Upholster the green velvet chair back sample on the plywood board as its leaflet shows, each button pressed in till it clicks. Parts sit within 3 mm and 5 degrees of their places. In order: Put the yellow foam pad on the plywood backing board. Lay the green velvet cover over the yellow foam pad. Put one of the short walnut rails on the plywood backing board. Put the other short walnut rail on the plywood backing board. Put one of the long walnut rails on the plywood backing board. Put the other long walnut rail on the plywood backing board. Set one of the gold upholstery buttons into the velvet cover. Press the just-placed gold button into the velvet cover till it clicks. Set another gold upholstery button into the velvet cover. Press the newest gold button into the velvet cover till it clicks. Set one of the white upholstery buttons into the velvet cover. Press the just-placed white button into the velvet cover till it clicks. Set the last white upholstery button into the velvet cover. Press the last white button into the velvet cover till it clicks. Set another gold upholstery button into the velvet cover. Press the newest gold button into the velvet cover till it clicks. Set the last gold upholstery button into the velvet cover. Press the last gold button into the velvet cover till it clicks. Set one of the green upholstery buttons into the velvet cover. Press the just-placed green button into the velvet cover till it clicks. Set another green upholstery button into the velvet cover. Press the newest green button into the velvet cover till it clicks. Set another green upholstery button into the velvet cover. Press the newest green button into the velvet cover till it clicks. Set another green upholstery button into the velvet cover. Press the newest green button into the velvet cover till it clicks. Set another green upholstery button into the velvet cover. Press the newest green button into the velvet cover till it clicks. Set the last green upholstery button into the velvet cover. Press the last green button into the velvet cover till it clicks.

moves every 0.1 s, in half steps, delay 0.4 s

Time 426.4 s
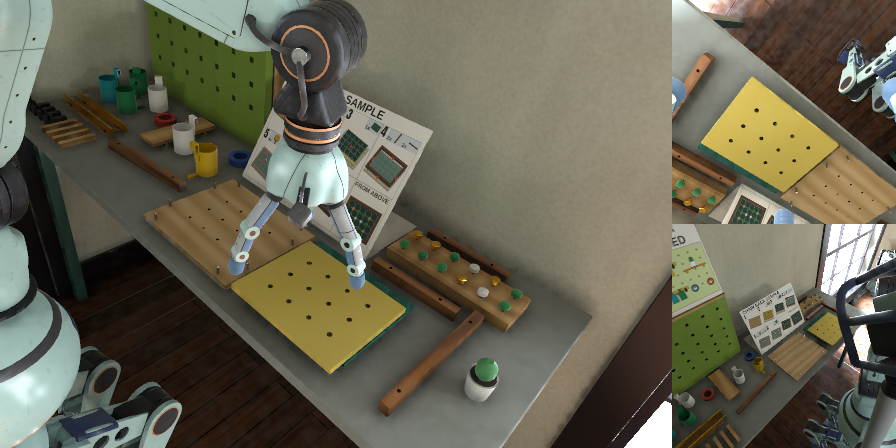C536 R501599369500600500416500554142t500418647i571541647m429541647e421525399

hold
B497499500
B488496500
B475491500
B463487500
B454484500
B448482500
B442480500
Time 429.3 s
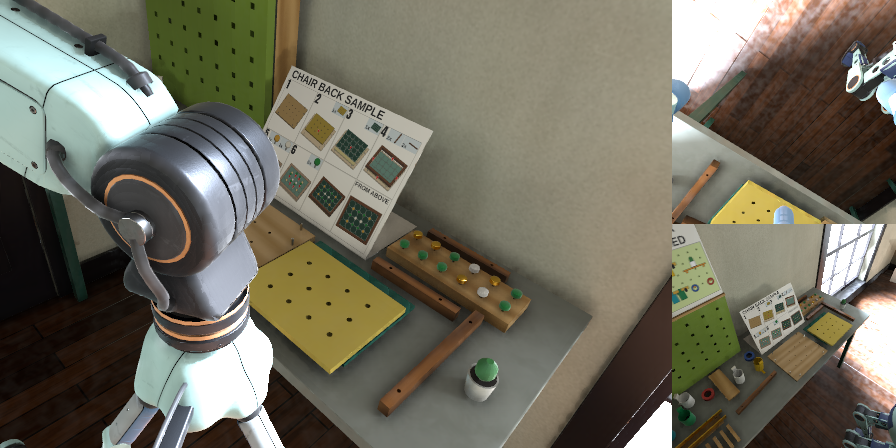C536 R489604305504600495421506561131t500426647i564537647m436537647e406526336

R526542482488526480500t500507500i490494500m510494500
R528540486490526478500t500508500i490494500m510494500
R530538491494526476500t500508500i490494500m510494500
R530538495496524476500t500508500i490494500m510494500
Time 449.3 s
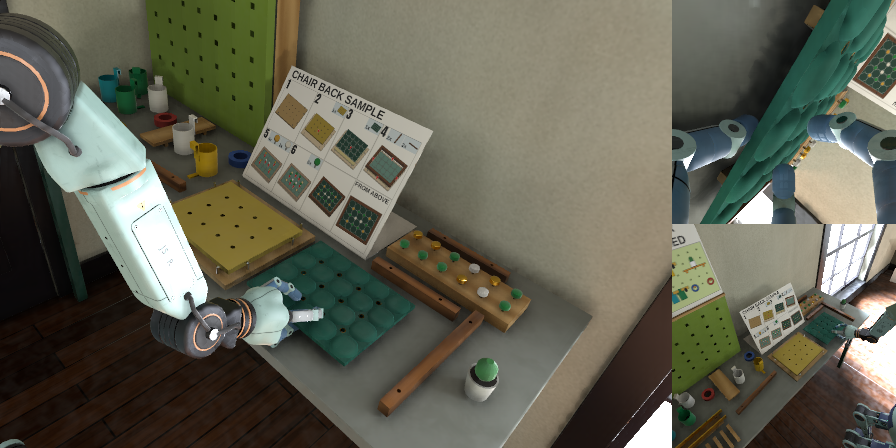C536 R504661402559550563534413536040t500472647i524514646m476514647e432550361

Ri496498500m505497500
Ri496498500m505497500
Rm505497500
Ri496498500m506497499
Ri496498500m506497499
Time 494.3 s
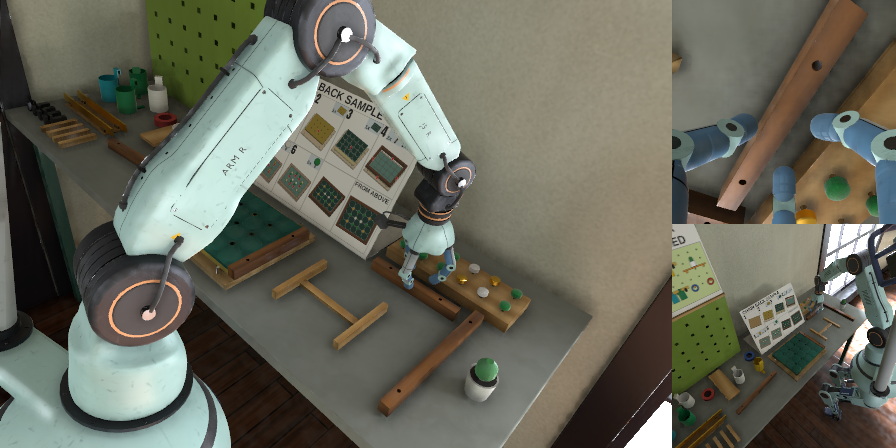C536 R560663433504600506566493575044t500470647i526515647m474515647e501541400

hold
Rt500506500i496497500m504497500
hold
Rt500506500m504497500
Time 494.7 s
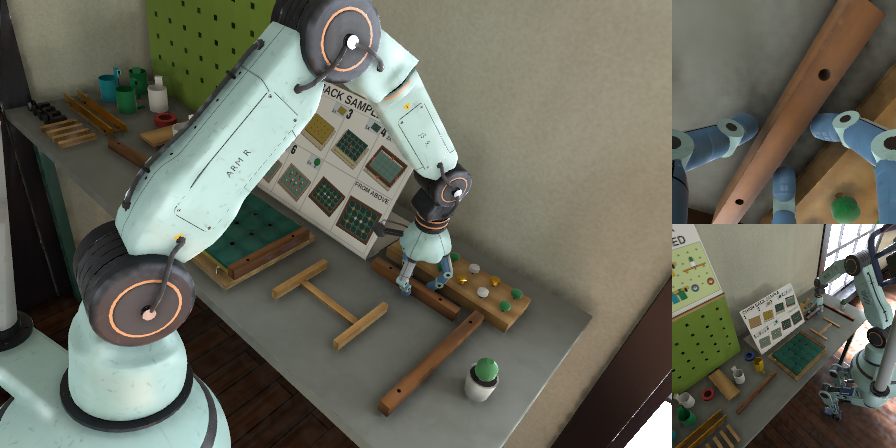C536 R560665433504600506566493575044t500470647i526515647m474515647e502542401

Rt500506500i496498500m505498500
Rt500506500i496498500m505498500
Rt500506500i496498500m505498500
Rt500500499i495497500m505497500
Rm505496500
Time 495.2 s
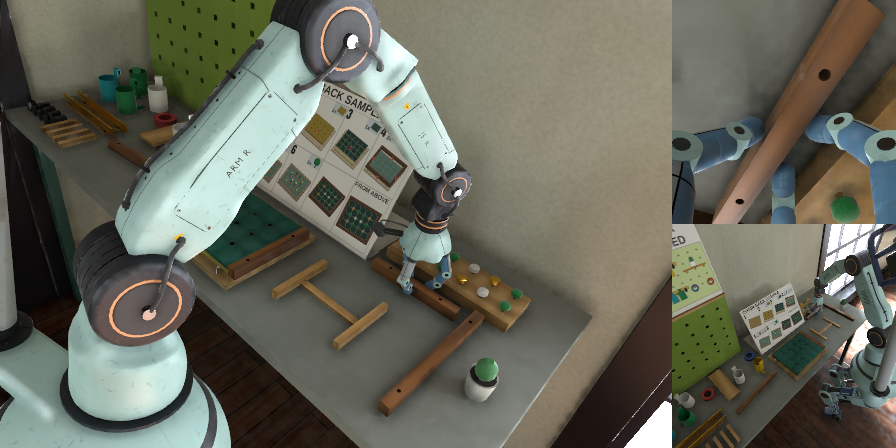C536 R560665433504600506566493575034t500476647i523513647m478512647e502542401

Ri495496499m505495499
Ri495496499m505495499
Ri499498499m502498499
Rt500506498i496497498m505496497
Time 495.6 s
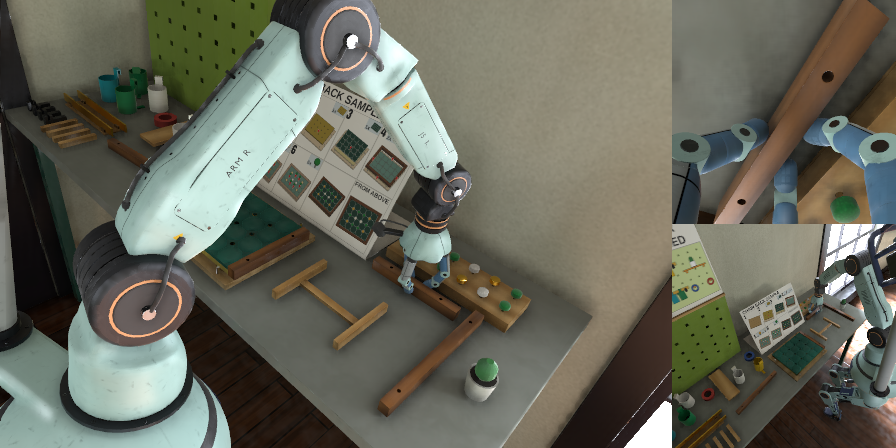C536 R560665433504600506566493575027t500477647i518511647m483511647e502542401

Rt500510496i494495496m507495495
Rm507495496
Rm504494498
Rt500508497i498495499m501494499
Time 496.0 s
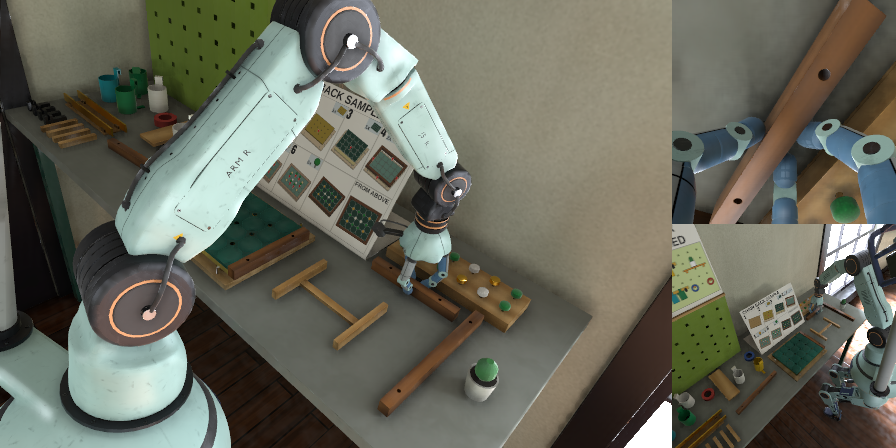C536 R560665433504600506566493575023t500476647i515510646m486509647e502542401

Ri499495499
hold
hold
R500482500i500494499m500493499
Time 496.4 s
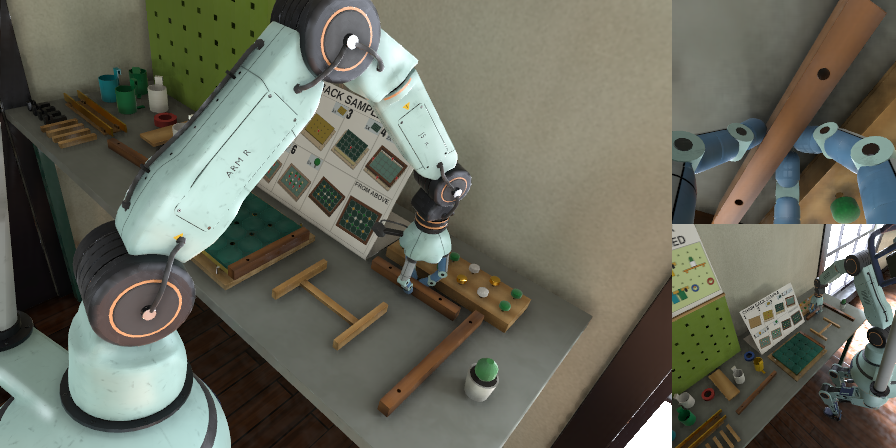C536 R560665433504600506566493575018t500477647i512509645m490509645e502542401

R500462500
R500440500
R494426502500498500500
R468430513498488500500
R440448527498478500500
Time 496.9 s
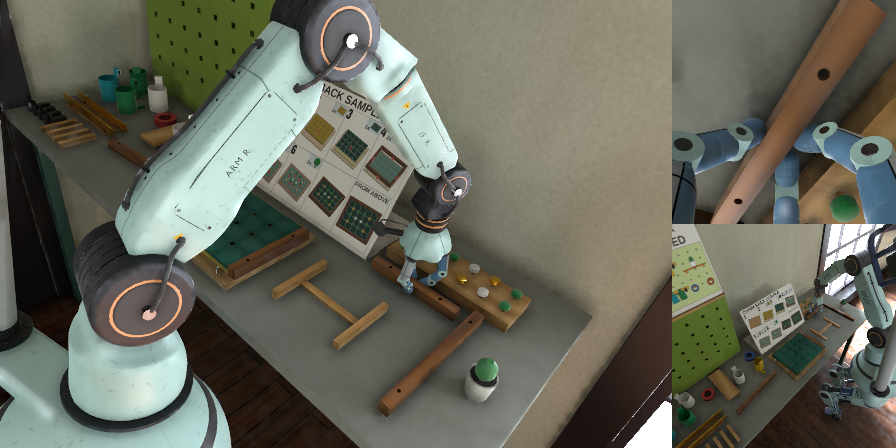C536 R560663433504600506566493575018t500477647i512509645m490508645e500540400

R417470541498472500500
R407490546496468500500
R403498546496466500500
R403500544498466502500
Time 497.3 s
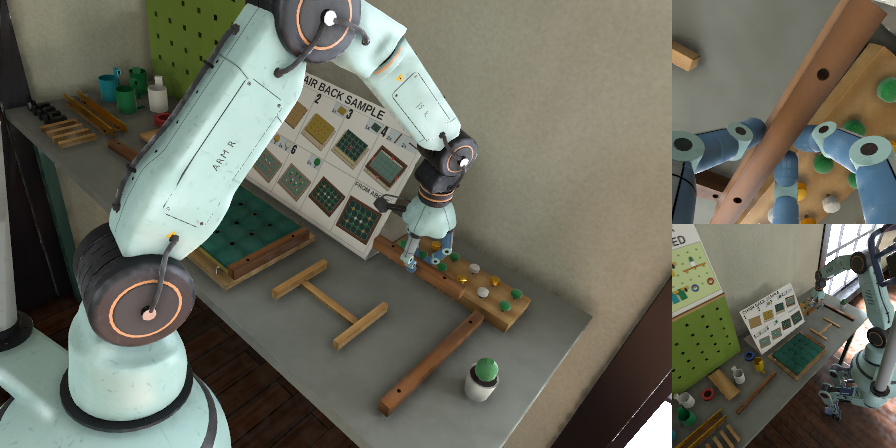C536 R555648435505600505561493579018t500477647i512508645m490508646e491533396

R403502544498464502500
R403504546496464502500
R401502546496466502500
R401498546498466502500
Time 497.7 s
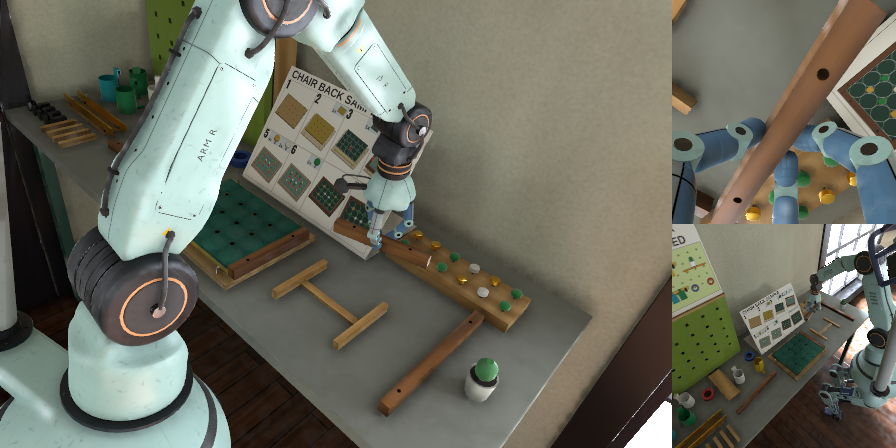C536 R535646444504600504541495591018t500477647i512508645m490508646e481529397

R403498546498466502500t500510496i501494499m499493498
R403502546498464502500
R403502546498464502500t500508497i496496497m505495497
R401500546498466502500
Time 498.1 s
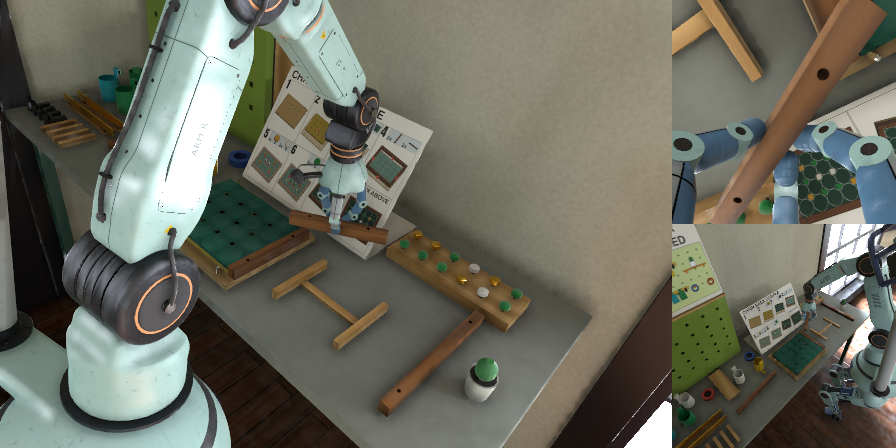C536 R514646454503600502515497599018t500477647i512508645m490508646e474527398

R401500546498466502500
R401500546498466502500
R401500546498466502500
R401498546498466502500
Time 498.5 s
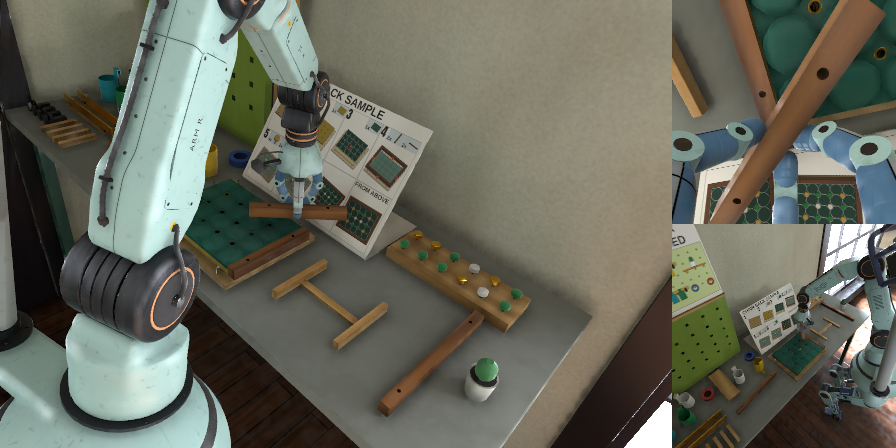C536 R495646463503600501491499600018t500477647i512508645m490508645e470527400

R401498548498464500500i498496499m502494498
R403498550498464500500
R401496548498466502500
R401498546498466502500
